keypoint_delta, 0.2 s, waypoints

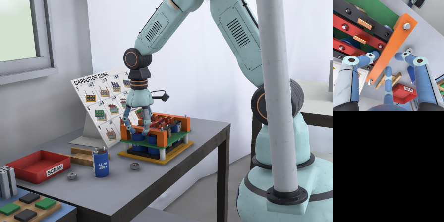R -100 381 1162, 0 100 0, -49 0 -87, 41, tips 0 -33 146, 22 13 146, -23 13 146. Base. Camera 493, -1 26 97, 100 2 0

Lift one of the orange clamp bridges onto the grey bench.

R500500500498500496503500504t500500500i496498500m504498500 B500500500
